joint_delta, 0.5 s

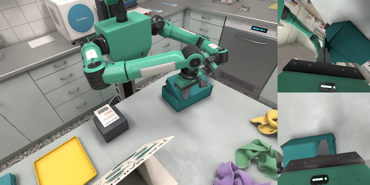R joints 100 16 -88 76 -82 97 65, 655 -30 91, 0 1 -100, -8 -100 -1, 0. L joints 46 51 -41 104 -34 58 -45, 548 138 106, -8 -100 0, 90 -8 -43, 2. Torso joints 486. Camera 997 -460 625, -64 35 -68, 55 83 -10

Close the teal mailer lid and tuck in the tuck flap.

R494498495493494495493501 L493490506492488503462498
